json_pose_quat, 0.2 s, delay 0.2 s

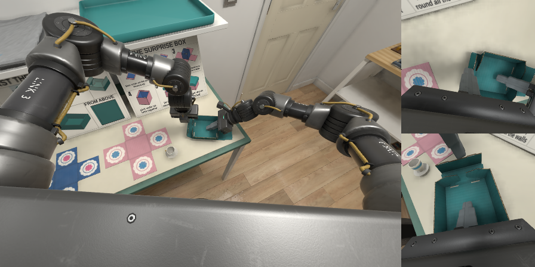R 523 -13 23, 0 72 -69, 100 0 0, 0. L 529 94 74, 26 0 -97, 0 -100 0, 0. Base. Head 3 59. Camera 116 4 635, 52 3 -85, 6 -100 0
{"right": {"position": [0.523, -0.013, 0.023], "rotation": [0.275, -0.650, -0.652, -0.277], "gripper": 0.000}, "left": {"position": [0.529, 0.094, 0.074], "rotation": [0.002, -0.991, 0.001, -0.130], "gripper": 0.000}, "base": [0.000, 0.000, 0.000], "head": [0.060, 1.024]}

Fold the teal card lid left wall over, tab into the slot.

{"right": {"position": [0.522, -0.015, 0.014], "rotation": [0.272, -0.654, -0.653, -0.269]}, "left": {"position": [0.530, 0.069, 0.067]}, "head": [0.058, 1.024]}
